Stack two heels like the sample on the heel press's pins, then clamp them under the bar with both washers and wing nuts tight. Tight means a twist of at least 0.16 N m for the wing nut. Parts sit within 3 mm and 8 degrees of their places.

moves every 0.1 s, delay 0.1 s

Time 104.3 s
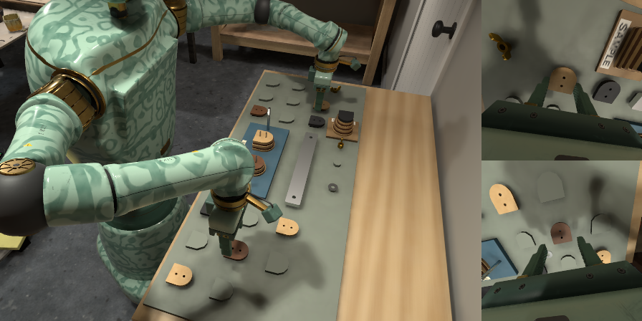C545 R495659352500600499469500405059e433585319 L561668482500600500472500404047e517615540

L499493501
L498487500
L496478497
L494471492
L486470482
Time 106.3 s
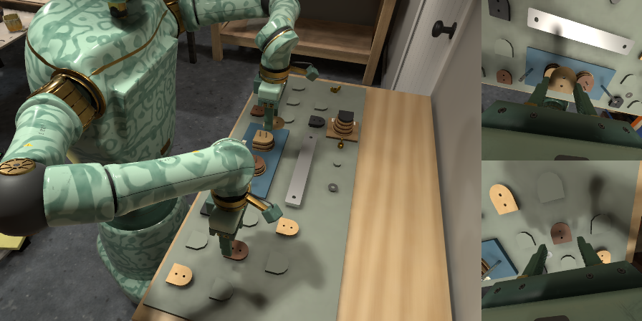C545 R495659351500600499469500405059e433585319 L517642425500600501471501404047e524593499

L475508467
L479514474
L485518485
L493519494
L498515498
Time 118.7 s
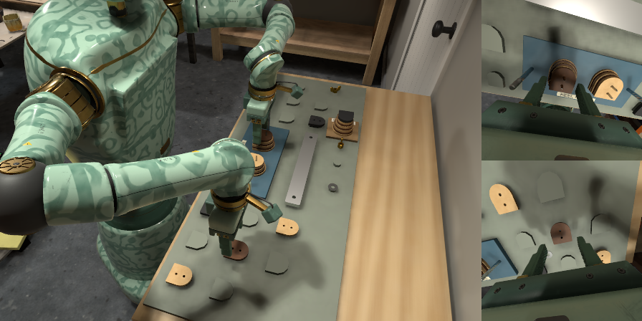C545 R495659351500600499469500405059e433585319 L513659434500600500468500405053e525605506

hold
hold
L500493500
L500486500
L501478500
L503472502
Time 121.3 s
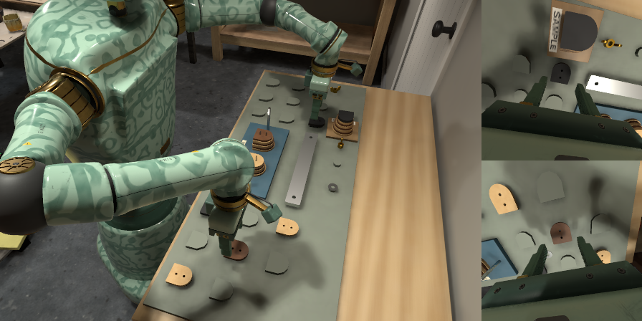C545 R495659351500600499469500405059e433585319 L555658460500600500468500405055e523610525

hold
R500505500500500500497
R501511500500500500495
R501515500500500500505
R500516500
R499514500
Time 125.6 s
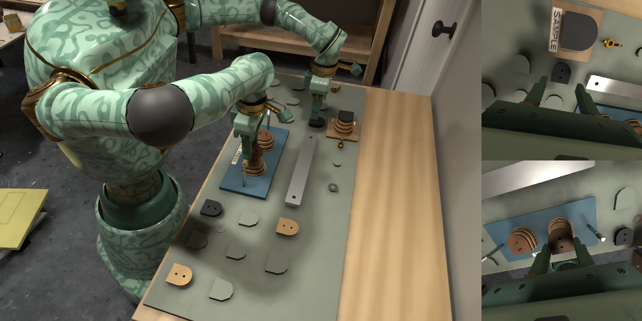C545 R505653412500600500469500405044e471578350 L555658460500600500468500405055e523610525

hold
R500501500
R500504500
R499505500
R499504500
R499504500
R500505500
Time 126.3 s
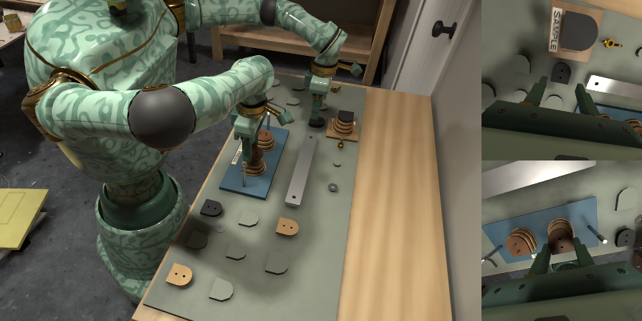C545 R505655412500600500469500405044e472579350 L555658460500600500468500405055e523610525

R500505500
R499505500
R499504500
R500504500
R500505500
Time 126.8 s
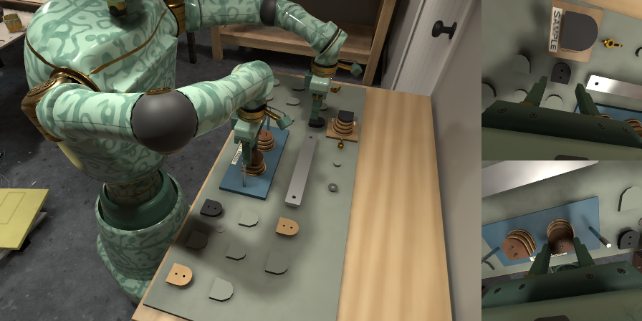C545 R505658412500600500469500405044e472580350 L555658460500600500468500405055e523610525

R499505500
R499503500
R499501500
hold
hold
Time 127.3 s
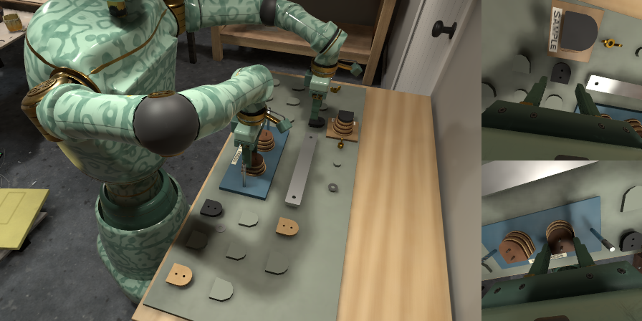C545 R505660412500600500469500405044e473582350 L555658460500600500468500405055e523610525

R499499500499500500514
R499499500499500500509
hold
hold
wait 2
R500494500
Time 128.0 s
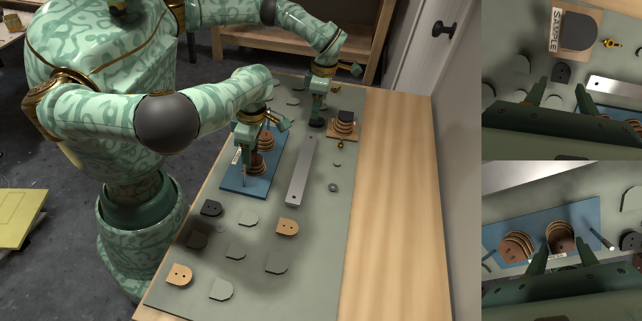C545 R505660412500600499469499405053e473581351 L555658460500600500468500405055e523610525

R500487500
R499477498
R497470495
R492470483
R486475470
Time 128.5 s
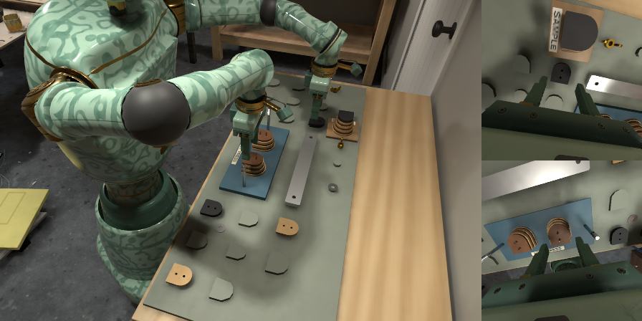C545 R505649410500600499469499405053e470576350 L555658460500600500468500405055e523610525

R480486462
R478495458500500500504
R476499456
R475500456
R475502456
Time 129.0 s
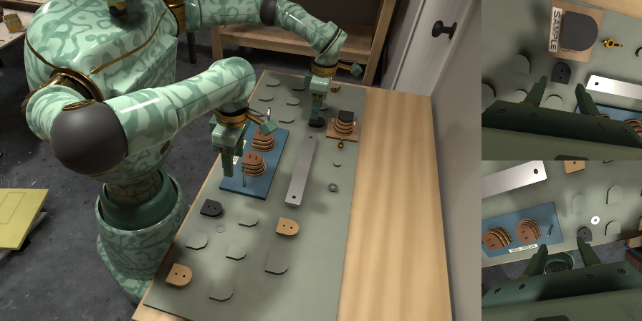C545 R495644391501600500469500405057e453574333 L555659460500600500468500405055e523610525

R476506457
R477508457
R477509457499500501503
R476509456e455515483
R476510456e454522485
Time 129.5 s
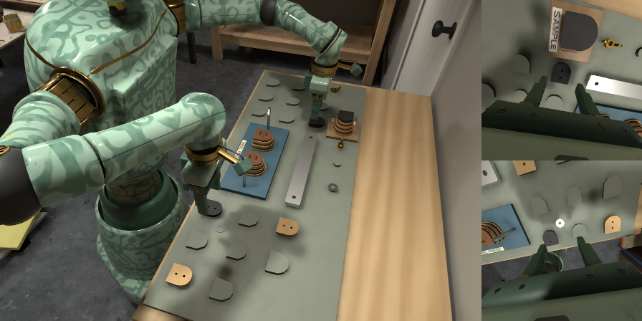C545 R482647366501600500469500405060e430580319 L555658460500600500468500405055e523610525

R476510457499500500496e454529487
R477510458e457532491
R479510460e462530495
R481511465
R486513474
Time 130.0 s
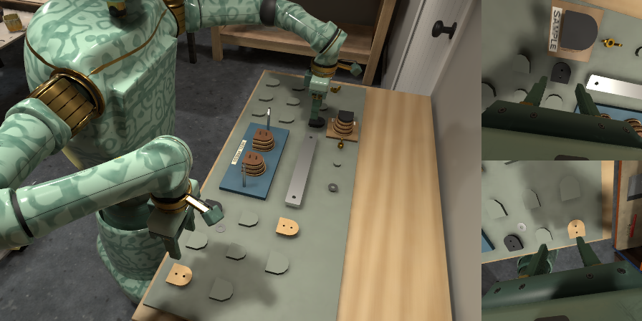C545 R470653344501600500469500405056e405595313 L554658460500600500468500405055e523610525

R490515482499500501500
R495513491
R498509497
R499505500
R499502500
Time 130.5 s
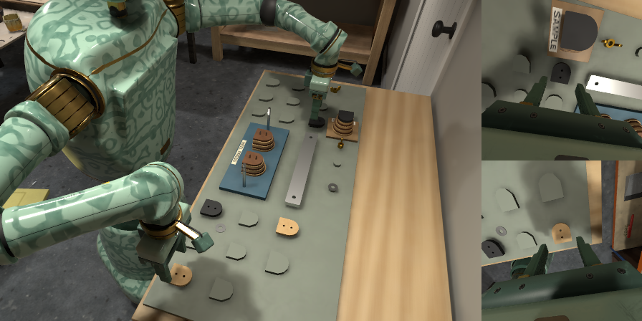C545 R467659337500600499469499405056e398602314 L555658460500600500468500405055e523610525

hold
hold
hold
R500505500500500500497
R501511499500500500495
R501515499
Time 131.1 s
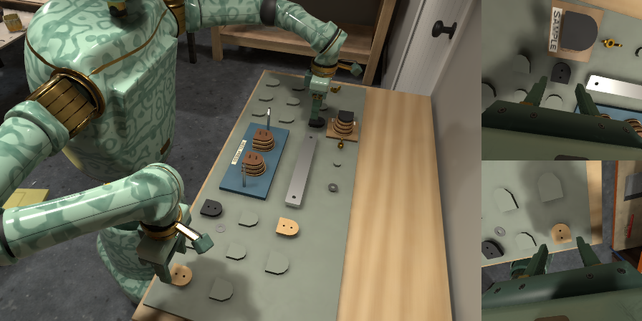C545 R467660337500600499469499405053e398602314 L555658460500600500468500405055e523610525

R500516500
R500515501
R500511500
R500507500
R499504500
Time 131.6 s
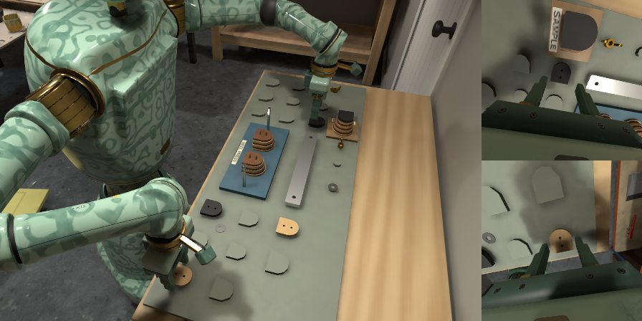C545 R468668337500600499469499405051e400603313 L555658459500600500468500405055e523610525

hold
hold
R500499500501500500483
hold
R500500500500500500500
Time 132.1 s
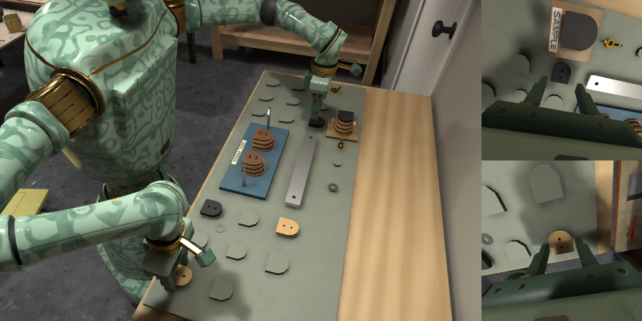C545 R467669337500600499469499405051e399603313 L555658460500600500468500405055e523610525

hold
hold
R499499500500500500490
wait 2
R500500501
hold
R500499500
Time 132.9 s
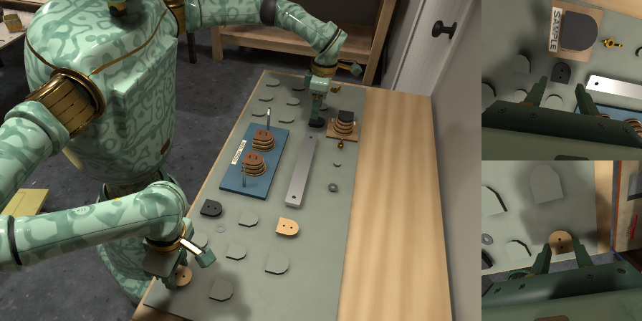C545 R467669337500600500469500405041e399603313 L555658460500600500468500405055e523610525

R499493500
R499486501
R501477506
R505471512
R512472525e522487498 Le500501500
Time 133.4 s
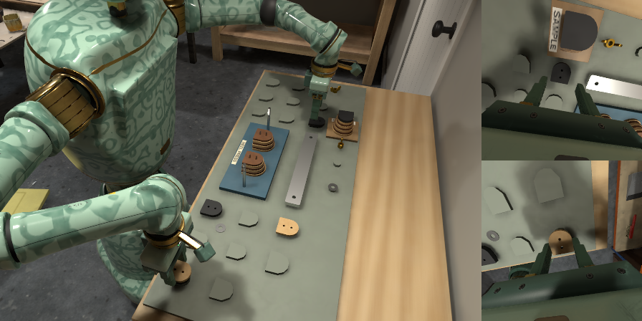C545 R468664338500600500469500405041e399602313 L554658459500600500468500405055e523610525

R517476537e534482499
R520483543
R521486543
R521487544
R521486545
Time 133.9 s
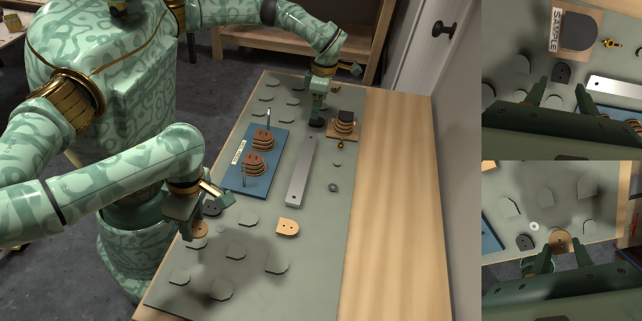C545 R476652356499600499469499405041e418593314 L555658460500600500468500405055e523610525

R520485546
R520485546
R520488546
R520492547e544486526
R521495547e544489530
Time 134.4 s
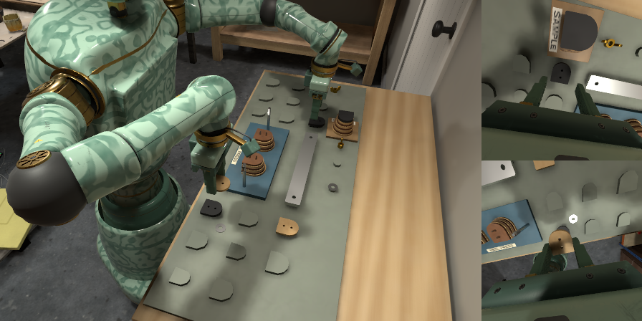C545 R487645380500600499469499405041e443584323 L555658460500600500468501405055e523610525

R522496548
R521498547
R522500546
R522500546 L500499500
R522499546
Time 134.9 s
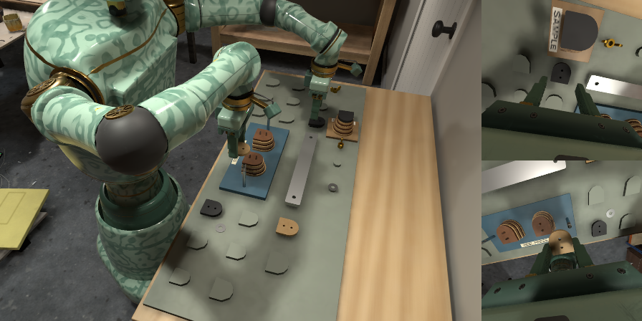C545 R498643405499600499469499405041e465580341 L555659460500600500468500405055e523610525

R523499546
R523502546
R521508541
R518514533
R511519520
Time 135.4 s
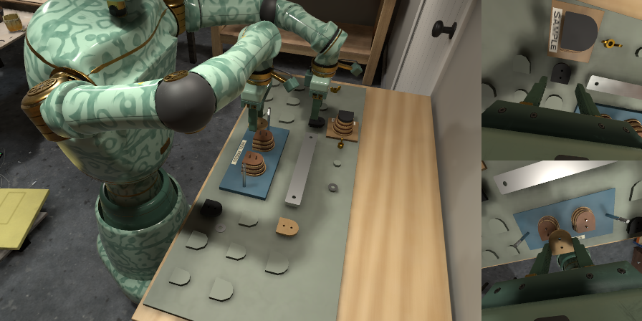C545 R510644429499600499469499405041e479581364 L555658460500600500468500405055e523610525

R505520509
R502516502
R501510499
hold
R499501500
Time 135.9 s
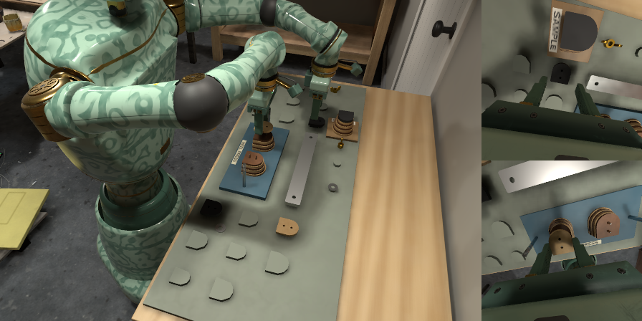C545 R513653435500600500469500405041e483586369 L555658459500600500468500405055e523610525

R499500500
hold
hold
R499501500
R499503500
R499505500
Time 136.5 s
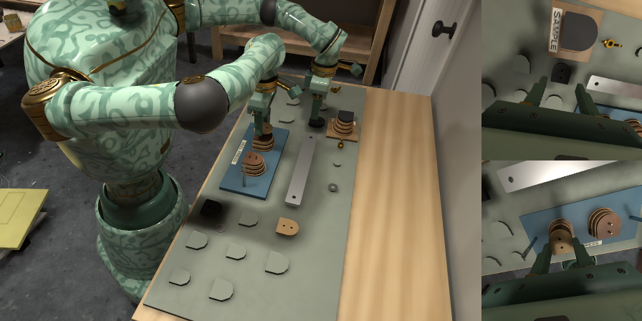C545 R513654435500600500469500405041e483587369 L555658460500600500468500405055e523610525

R499505500
R500505500
R500505500
R500505500
R499505500
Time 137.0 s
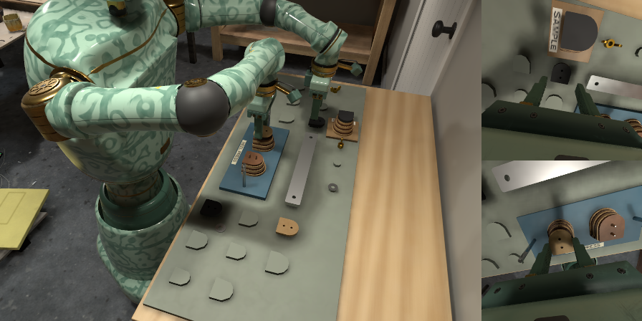C545 R513657434500600500469500405041e483588369 L555658460500600500468500405055e523610525

R500504500
hold
hold
R499499500500500500514
R499499500500500499509
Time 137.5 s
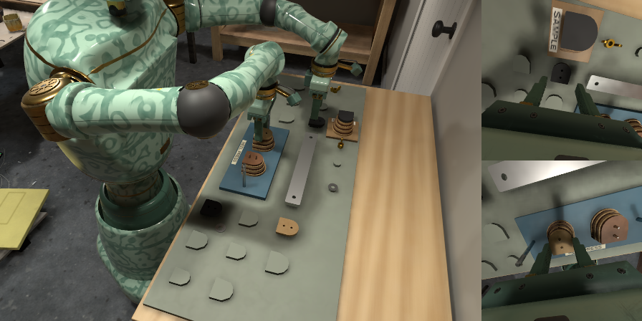C545 R513658434500600500469500405041e483589369 L555658460500600500468500405055e523610525

hold
R500500500500500500500
R500500500
hold
hold
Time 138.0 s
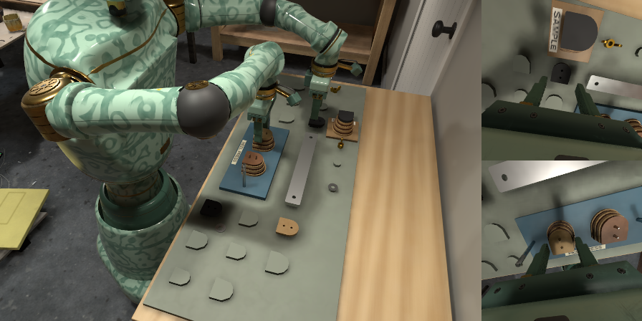C545 R513658434500600500469500405050e483589369 L555658460500600500468500405055e523610525

hold
hold
R499493500
R499485500
R500476497
R501471492
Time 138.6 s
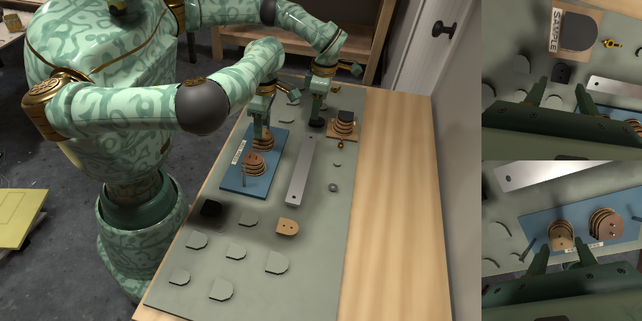C545 R513654434500600500469500405050e483588369 L555658460500600500468500405055e523610525

R503472478
R505479464500500500504
R506489453
R506496450
R505499451
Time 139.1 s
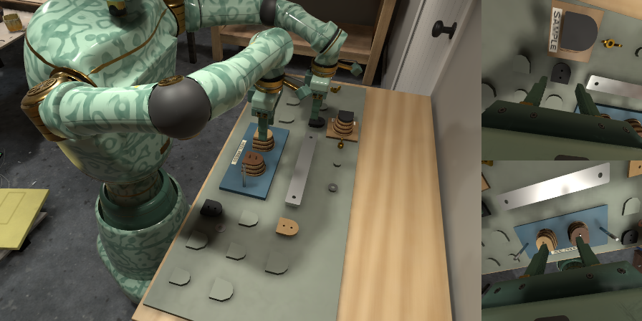C545 R516644417500600500469500405054e477580358 L555658459500600500468500405055e523610525

R505499451
R507498451
R508498450
R507498450499500500504
R506499450
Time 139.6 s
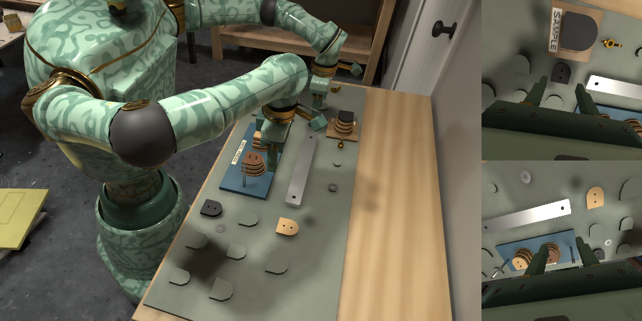C545 R519643391500600500469500405054e467580343 L555658460500600500468500405055e523610525

R505502450
R504507453
R503518463
R503527476
R502528488500501500503
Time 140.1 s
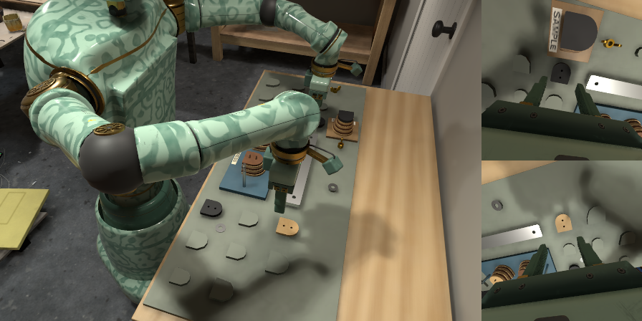C545 R522649367500600500469500405058e458583334 L555658459500600500468500405055e523610525

R501524497
R500516500499500500495
R500510501
R500505501
R500502500
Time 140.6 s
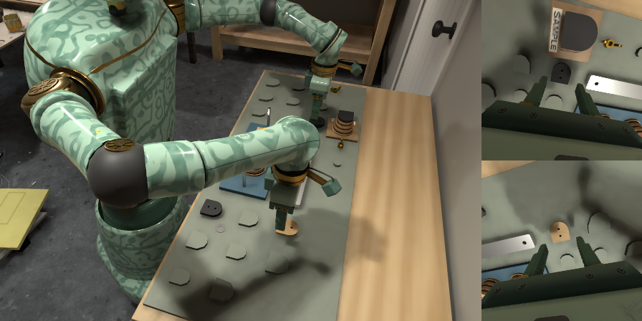C545 R523659366500600499469499405056e459589333 L555658460500600500468500405055e523610525

hold
hold
hold
R501505501500500499497
R501511501501500499495
R501515501
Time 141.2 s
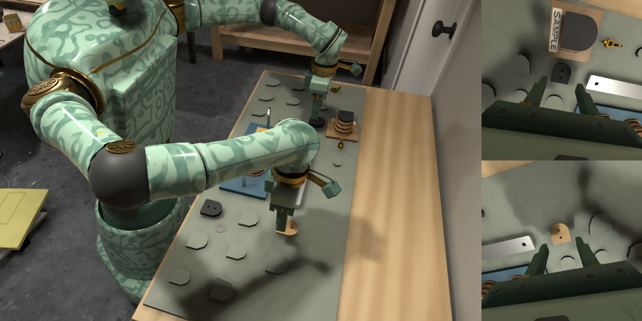C545 R523660366501600499469500405051e460590333 L555658460500600500468500405055e523610525

R501516501500500500500
R501514501
R500511500
R500507500
R500504500
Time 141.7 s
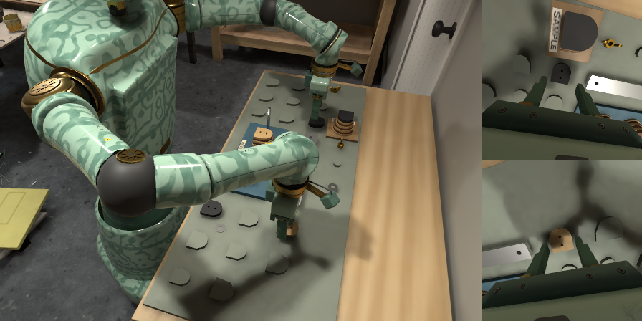C545 R524668366500600500469500405051e461594333 L555658460500600500468500405055e523610525

hold
hold
R500499500500500500483
hold
hold
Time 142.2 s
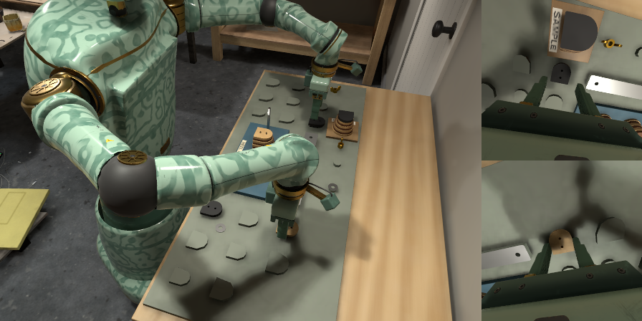C545 R524669366500600500469500405041e461595333 L555658459500600500468500405055e523610525

hold
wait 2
R499493500500500500490
R499485500
R499476501
R499468502
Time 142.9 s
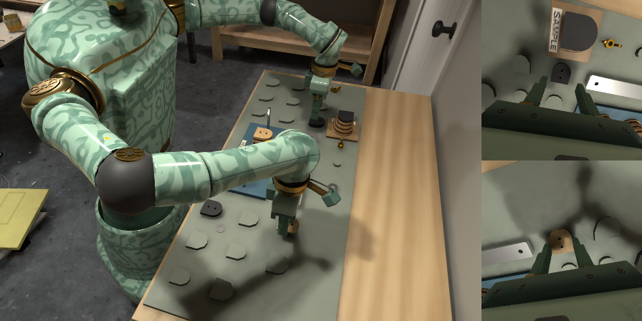C545 R524665366500600500469500405041e461593333 L555658459500600500468500405055e523610525

R500460503
R499456506
R493462518
R487474531
R483487540
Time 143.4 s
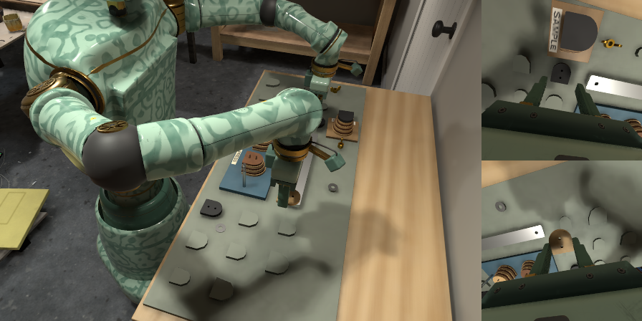C545 R522645371501600500469500405041e459583334 L555658459500600500468500405055e523610525

R481495544
R480499545
R480500545
R480501545
R481502545
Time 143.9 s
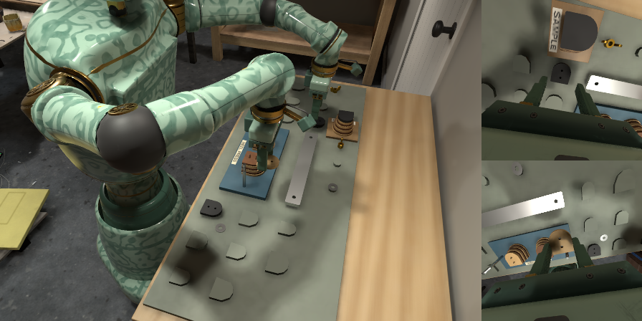C545 R512643395501600499469500405041e463580340 L555658459500600500468500405055e523610525

R484507541
R487513534
R491518521
R495520509
R498515502
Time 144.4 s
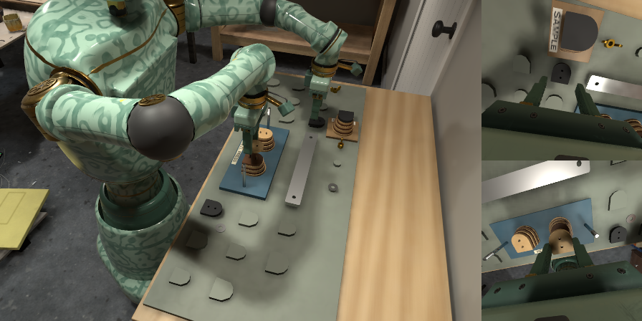C545 R505649412500600500469500405041e471582348 L555658460500600500468500405055e523610525

R499509501
R500504500
R500502500
hold
hold
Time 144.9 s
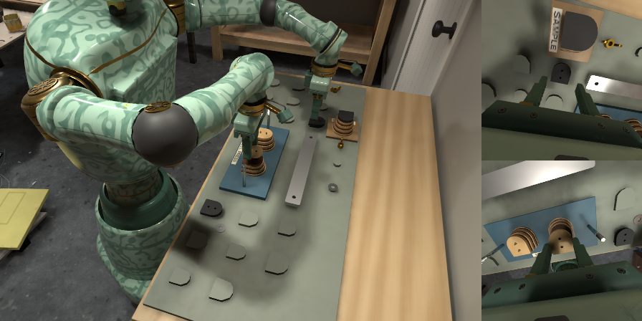C545 R505653412500600500469500405041e472585348 L555658460500600500468500405055e523610525

hold
R500500500
R500503499
R500505499
R500505499
R500505500
R500505500
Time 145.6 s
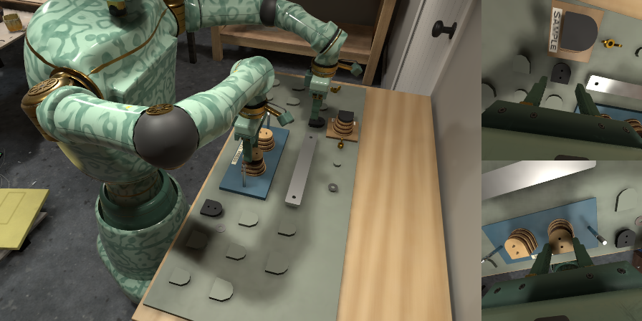C545 R506655411500600500469500405041e472586348 L555658460500600500468500405055e523610525

R499504501
R499505501
R500505500
R500503500
hold
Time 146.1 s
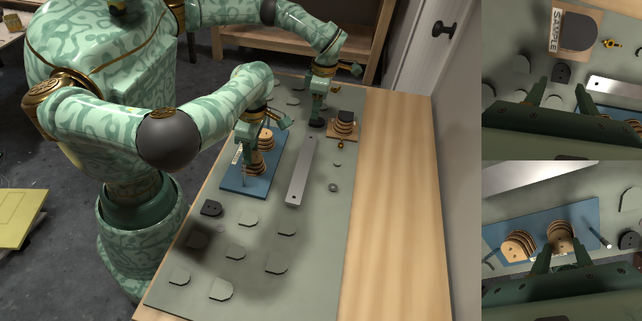C545 R506658412500600500469500405041e473588348 L555658460500600500468500405055e523610525

hold
R499500500499499500514
R499500500499499500509
R499500500500500500500
hold
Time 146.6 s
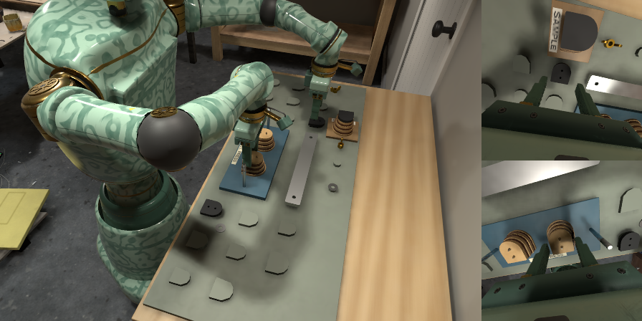C545 R506658412500600499469499405050e473587348 L555658460500600500468500405055e523610525

hold
hold
R500493501
R500486500
R498478499
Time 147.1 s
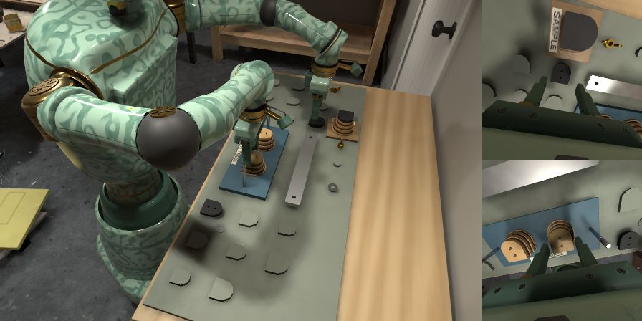C545 R506656412500600499469500405050e473587348 L555658459500600500468500405055e523610525

R495472496
R488474486
R481479475500500501505
R475488468
R472496465
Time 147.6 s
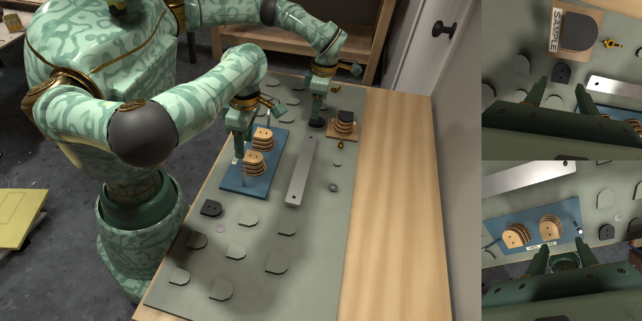C545 R501645406500600500469500405051e466580343 L555658460500600500468500405055e523610525

R471500464
R471500463
R471502463
R472507465
R479518474499501500500
